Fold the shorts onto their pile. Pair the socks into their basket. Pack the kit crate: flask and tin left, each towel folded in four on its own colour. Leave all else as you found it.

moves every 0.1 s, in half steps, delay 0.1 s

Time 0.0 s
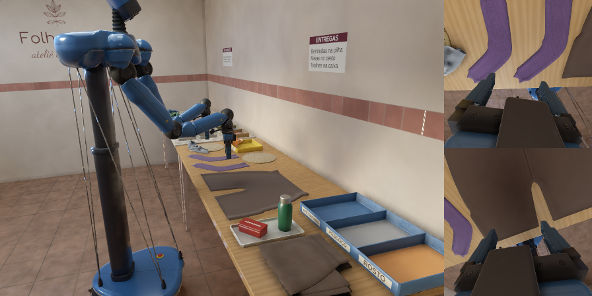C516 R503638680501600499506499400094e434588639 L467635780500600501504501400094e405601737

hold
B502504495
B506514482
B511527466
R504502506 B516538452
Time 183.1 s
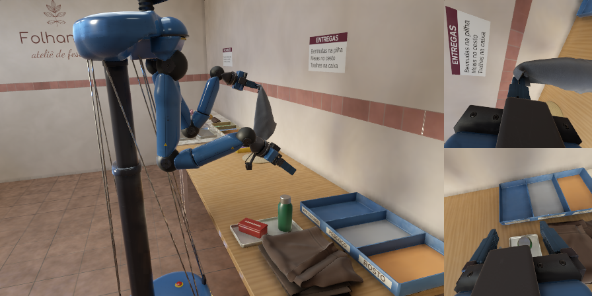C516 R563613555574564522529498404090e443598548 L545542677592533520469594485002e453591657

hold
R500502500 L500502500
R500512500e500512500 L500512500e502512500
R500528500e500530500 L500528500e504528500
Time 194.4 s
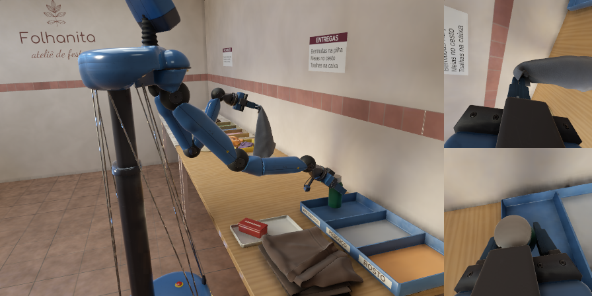C516 R631656592574564522529499404063e511604560 L545570677592534520469594485002e453618657

R500514500
R498506498
hold
hold
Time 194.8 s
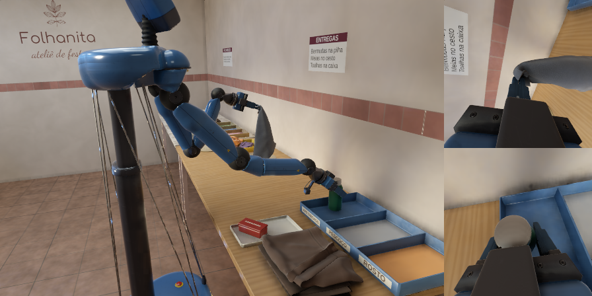C516 R631659592574564522529499404063e512603560 L545570677592533520469594485002e453618657

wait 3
R500500500
R500504500
R498506500
R498506500
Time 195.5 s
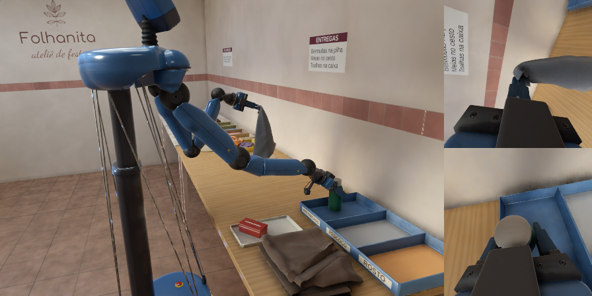C516 R632660592574564522529499404063e512602560 L545570677592533520469594485002e453618657

R498504500
R498502500
hold
hold
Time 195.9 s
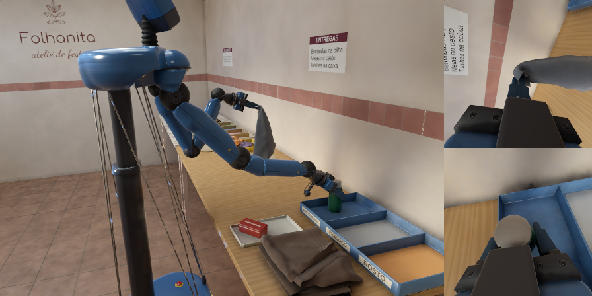C516 R631661592574564522529499404063e513602560 L545570677592533520469594485002e453618657

R498500500
R498502500
R498504500
hold
hold
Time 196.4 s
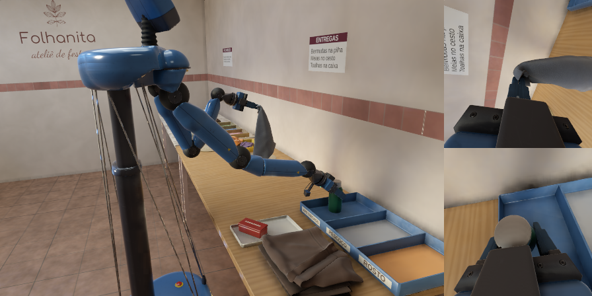C516 R631661592574564522529499404063e513602560 L545569677592533520469594485002e453618657

R498506502498500500500
hold
R498506500
R498506500500500500504
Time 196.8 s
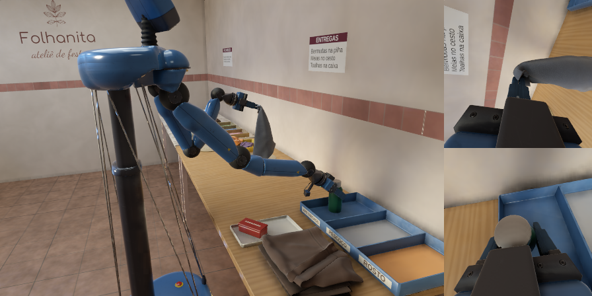C516 R631661592574563522529499404063e513602561 L545569677592533520469594485002e453618657

R498504500
R500506500500500500514
R500504500500500500510
R500496500500500500511
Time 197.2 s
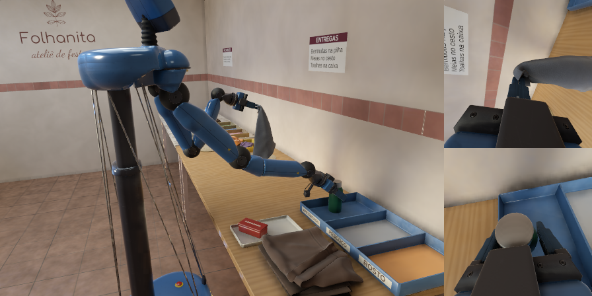C516 R631662592574563522529499404077e513602561 L545570677592533520469594485002e453618657

hold
R500498500
R500498500
hold
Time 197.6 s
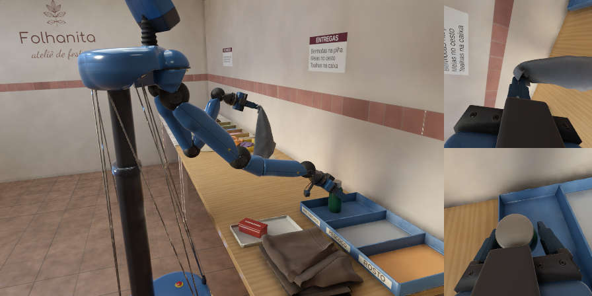C516 R632661592574563522529499404087e513602561 L545570677592533520469594485002e453618657

hold
hold
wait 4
R494494498
R488486495
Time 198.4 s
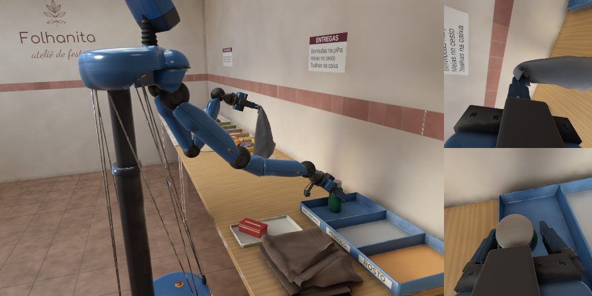C516 R631661592574563522529499404088e513602561 L545570677592533520469594485002e453618657

R480480493
R475472490
R467466488
R465462488
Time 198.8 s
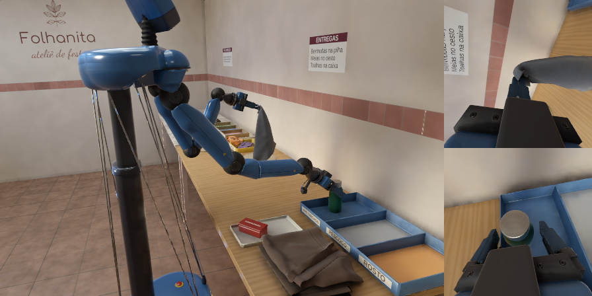C516 R627656590574564522529499404088e507607559 L545570677592533520469594485002e453618657

R465462488
R465464488
R469468488
R475474490
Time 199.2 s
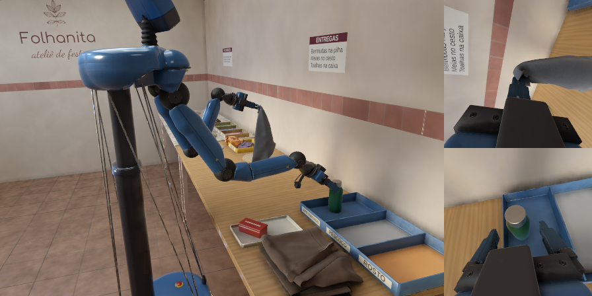C516 R618648587574564522529499404088e498613556 L545570677592533520469594485002e453618657

R484486495
R496496498
hold
hold
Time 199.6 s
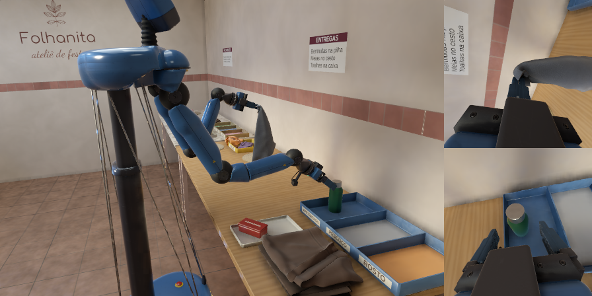C516 R616645586574563522529499404088e494615556 L545570677592533520469594485002e453618657

R482500493500506502500
R463500484500510504500
R447500479500512506500
R440500474500514506500
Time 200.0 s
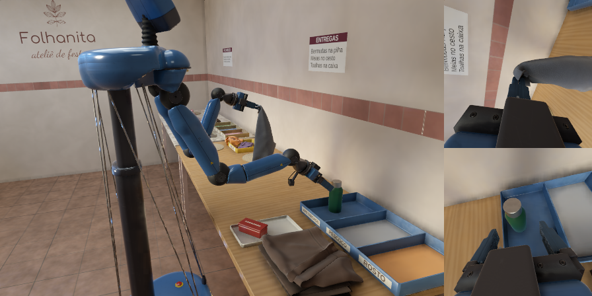C516 R611646584574565518525500403088e491617555 L545570677592533520469594485002e453618657

R434502470500516506500
R428506467499518508500
R426506465499520510500 L500500500
R424504463499522510500
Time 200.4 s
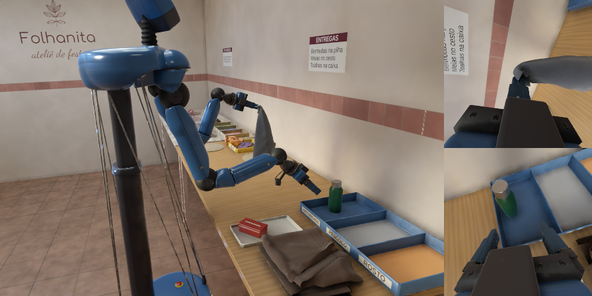C516 R595646577572569509512500401088e479622553 L545570677592533520469594485002e453618657

R420504463499522510500
R418506463497522510500
R422504463497522510500
R426504463499520510500
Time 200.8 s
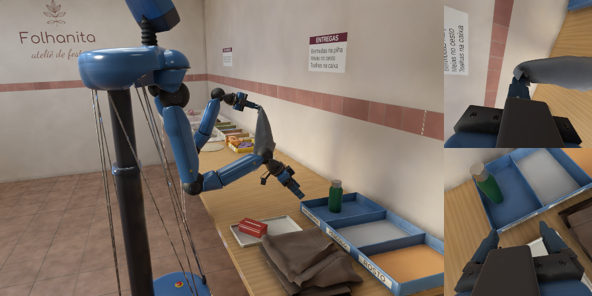C516 R578647569567574497495500400088e466625550 L545570677592533520469594485002e453618657

R432506466499520508500
R438506470499520508500
R442506472500518506500
R446508473502518504500
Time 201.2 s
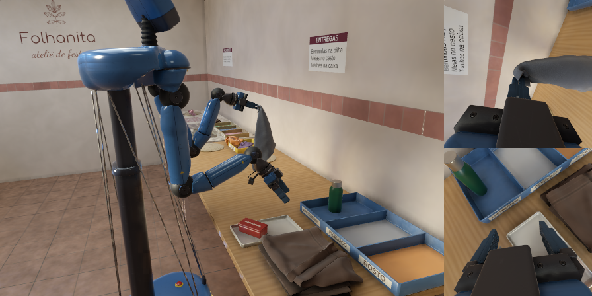C516 R563648561561578487480499402088e455626547 L545570677592533520469594485002e453618657

R449510475502518504500
R449512477502518504500
R449516477500518504500
R451518479500518504503
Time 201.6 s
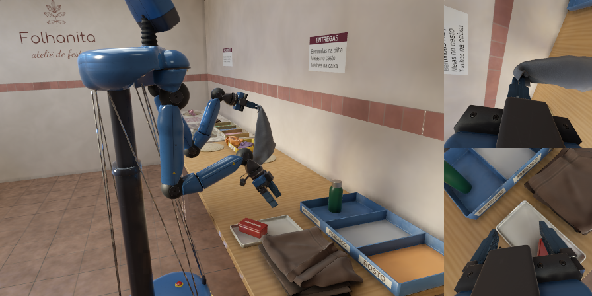C516 R552651556557580480467500406088e445625544 L545570677592533520469594485002e453618657

R453520479502518504500
R455520477502518504500
R457518477502518502500
R459518479502516502495
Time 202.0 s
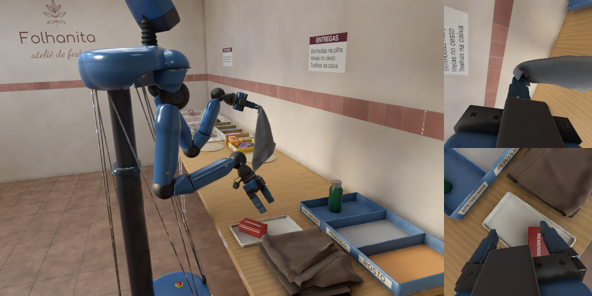C516 R542655551551582473454499411091e437624542 L545570677592533520469594485002e453618657

R461518482500514502500
R463518484500514504500
R467518486502512504505
R473516488502512502500
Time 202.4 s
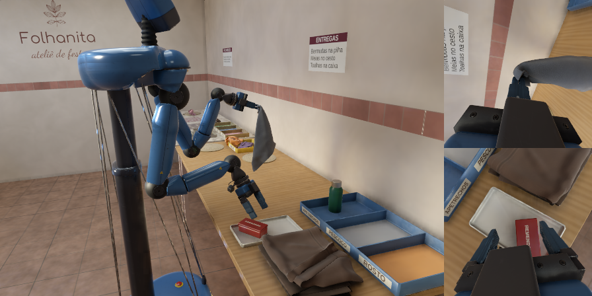C516 R533659547546583468445499417086e431622539 L545570677592533520469594485002e453618657

R479514491500510502500
R484512493500506502500
R492508496500504500500
hold
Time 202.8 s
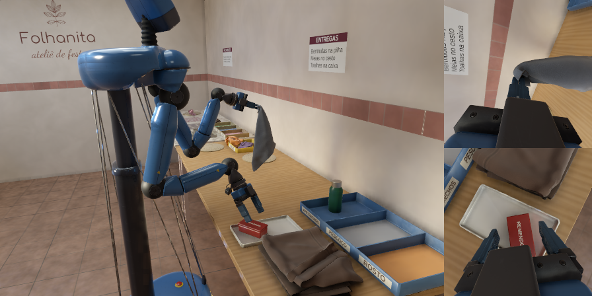C516 R529662545543584466440499420086e428621538 L545570677592533520469594485002e453618657

hold
hold
R500510500
R498520500500500500503
R498528500
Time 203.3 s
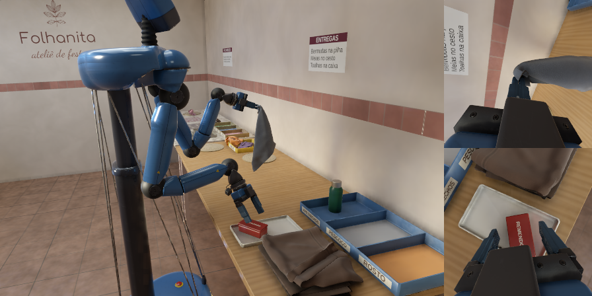C516 R529663544543583466439499421086e428621538 L545570677592533520469594485002e453618657

R500534500
R500536500500500500495
R500536498500500500494
R500534498
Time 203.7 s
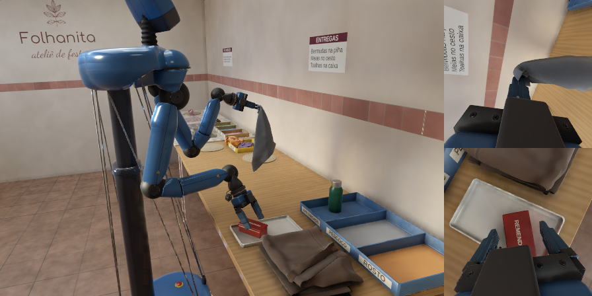C516 R529671544543583465439499421089e427621537 L545570677592533520469594485002e453618657

R500528500
R500520502
R498514504
hold
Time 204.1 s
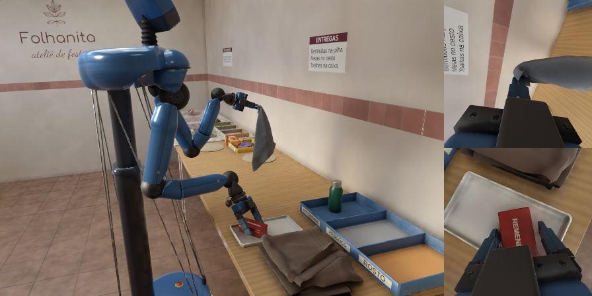C516 R529677544543583465439499421083e427621538 L545570677592533520469594485002e453618657

R500502500500500500503
R500500500500500500491
hold
hold
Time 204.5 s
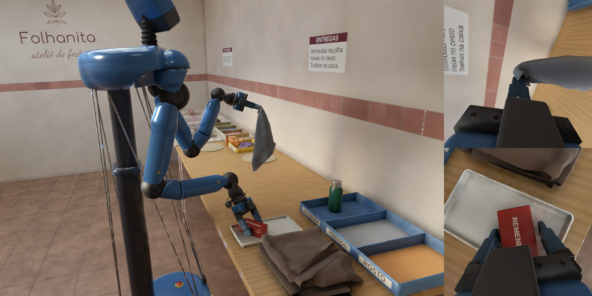C516 R529678545543583465439499421086e428621537 L545570677592533520469594485002e453618657

hold
R500500500500500500492
hold
R500500500500500500490
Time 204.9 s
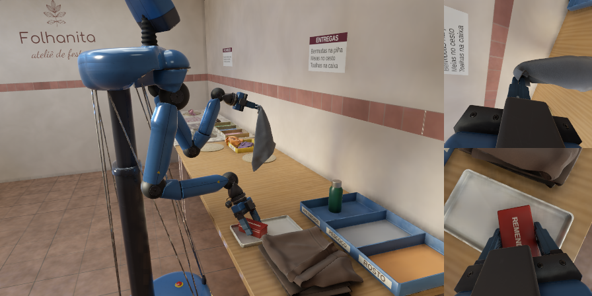C516 R529678545543583465439499421066e428621537 L545570677592533520469594485002e453618657

R500500500500500500490
R500500500500500500490
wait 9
R500492500
R502484500
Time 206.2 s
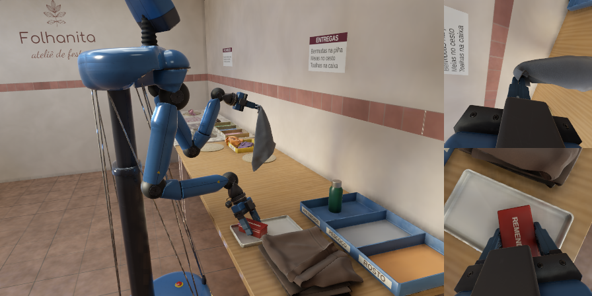C516 R529678545543583465439499421066e428621537 L545570677592533520469594485002e453618657

R504474500
R504468500
R502468500
R500468500
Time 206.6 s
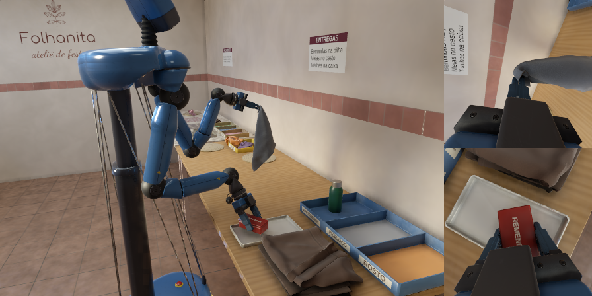C516 R529672545543583465439499421066e428621538 L545570677592533520469594485002e453618657

R502474500
R502480502
hold
hold
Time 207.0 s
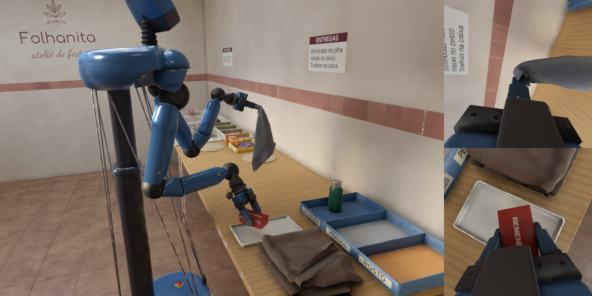C516 R530667545543583465439499421066e428622538 L545570677592533520469594485002e453618657

hold
R512492503500492500500
R526486506500486500500
R536482506500482500500
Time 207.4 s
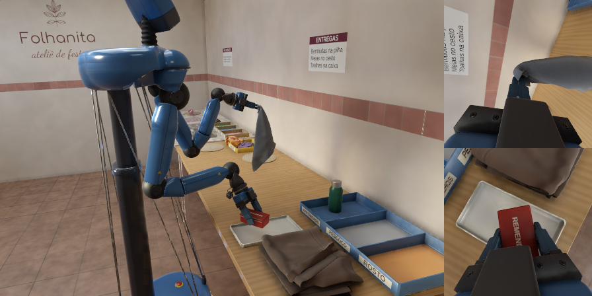C516 R532666545544583467442499418066e429622538 L545570677592533520469594485002e453618657

R544482509500478500500
R551482513500476500500
R555482516500472500500
R561478516500470500500
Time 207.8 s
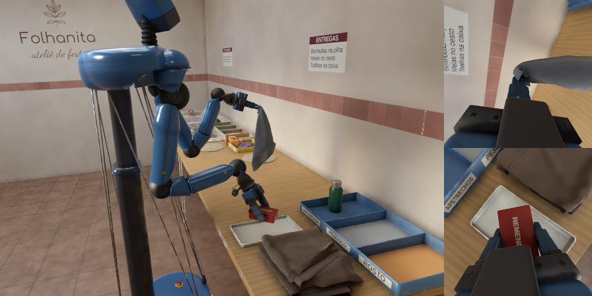C516 R542663548549583475457498410066e434623542 L545570677592533520469594485002e453618657

R565476514500472500500
R567478516502472498500
R567484516502472498500
R567486516500474500500
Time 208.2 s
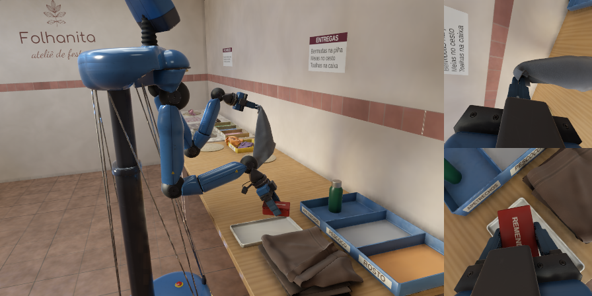C516 R556658552554583487478499402066e446625545 L545570677592533520469594485002e453618657

R567490518500476500500
R563494518500478500500
R561498518500478500500
R565500518500478498500
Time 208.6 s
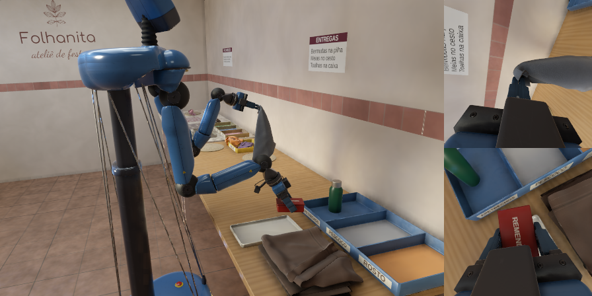C516 R571657556555584497497499400066e459625547 L545570677592533520469594485002e453618657

R571502519500478498500
R575500519500480500500
R575498517500480500500
R573502517500480500500
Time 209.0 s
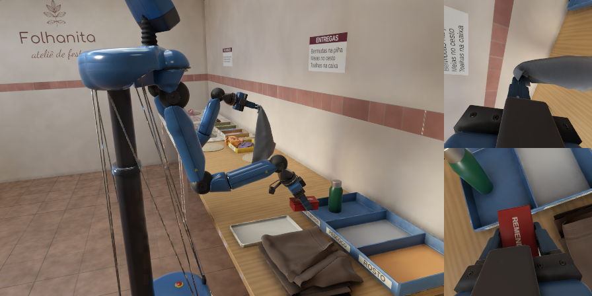C516 R589658561555583507515499401066e479622549 L545570677592533520469594485002e453618657

R571506517500482500500
R565506516500484500500
R557504516500488498500
R551502515500492498500
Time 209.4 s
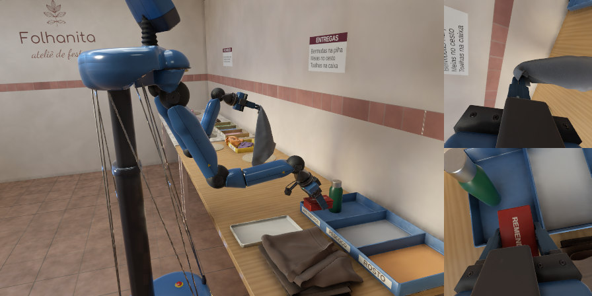C516 R603659564553584513526499404066e490618549 L545570677592533520469594485002e453618657

R545502515500494500500
R537506514
R531512512
R527516510
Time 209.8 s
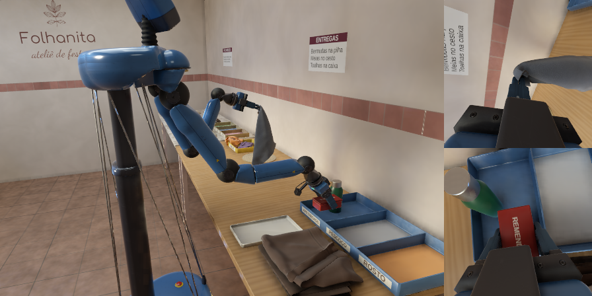C516 R612661567553583515530499405066e501612550 L545570677592533520469594485002e453618657

R526518508
R518522505
R510526503
R504526500
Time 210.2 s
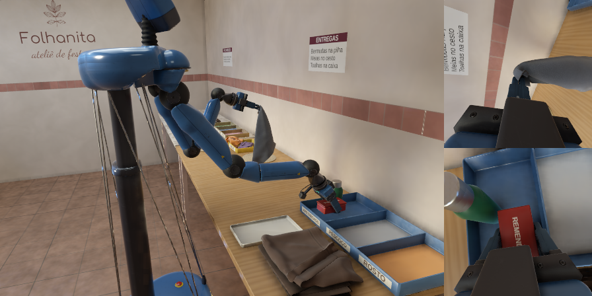C516 R618666569553583515530499404066e507608551 L545570677592533520469594485002e453618657

R500526500
R500526502
R500526502
R500524502
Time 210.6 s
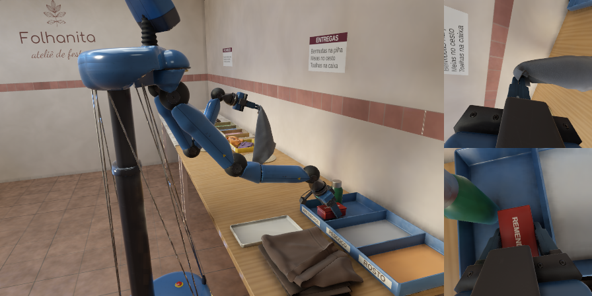C516 R618672569553583515530499404066e509607552 L545570677592533520469594485002e453618657

R498518502
R498510502
hold
hold
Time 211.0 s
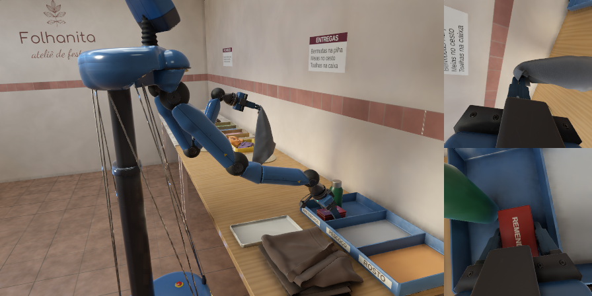C516 R618676569553583515529499404066e510606552 L545570677592533520469594485002e453618657

hold
R500500500
R500504498
R500506500
R498506500
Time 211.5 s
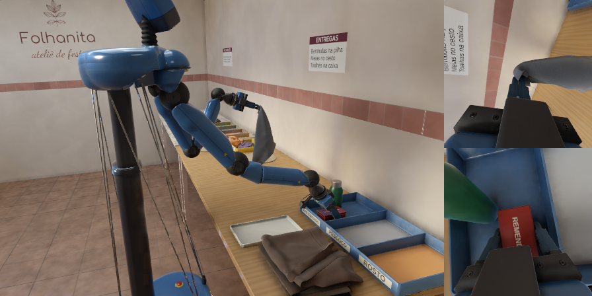C516 R618677569553583515529499404066e510605552 L545570677592533520469594485002e453618657

R498504500
R498504500
hold
hold
hold
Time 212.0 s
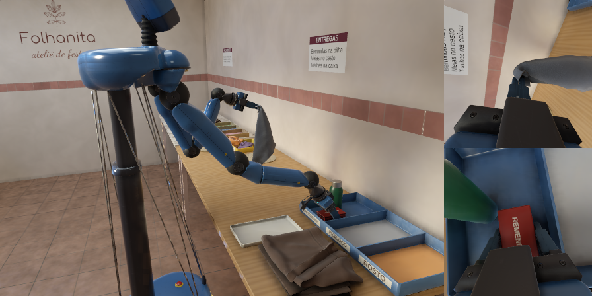C516 R618678569553583515529499404066e511605552 L545570677592533520469594485002e453618657

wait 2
R498500500500500500514
R498498500
R500498500500500500515
R500496500
hold
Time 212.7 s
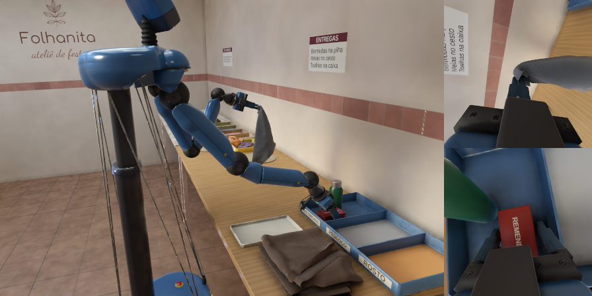C516 R618678569553583515529499404081e510605552 L545570677592533520469594485002e453619657

hold
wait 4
R500496500
R498490500
R496482498
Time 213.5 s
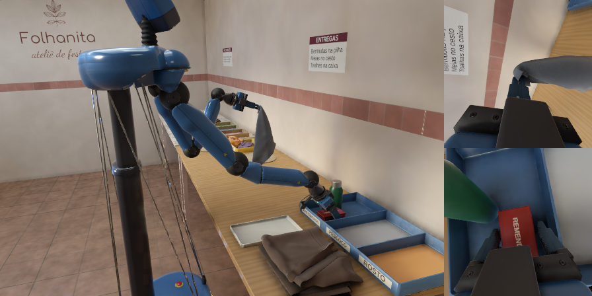C516 R618677569553583515529499404081e510606552 L545570677592533520469594485002e453618657

R492474497
R490466495
R488460495
R488460495
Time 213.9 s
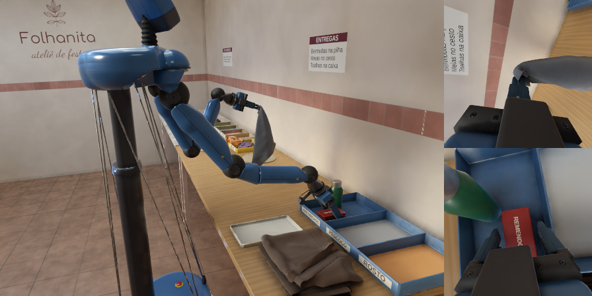C516 R616671569553583515529499404081e507608552 L545570677592533520469594485002e453618657

R488460495
R484462495500498500500
R480462497500496500500
R472462500500490500500
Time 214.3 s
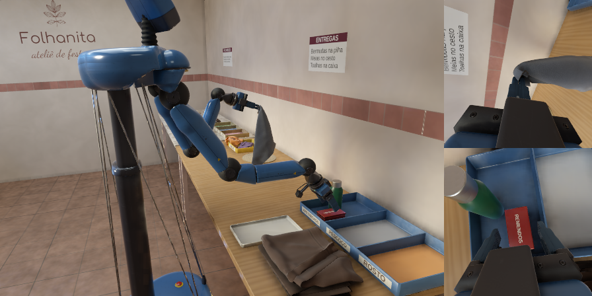C516 R613662568553583516530499405081e502611551 L545570677592533520469594485002e453618657

R464462504500486500500
R456464505500482500500
R453464507500478500500
R453464511500476502500
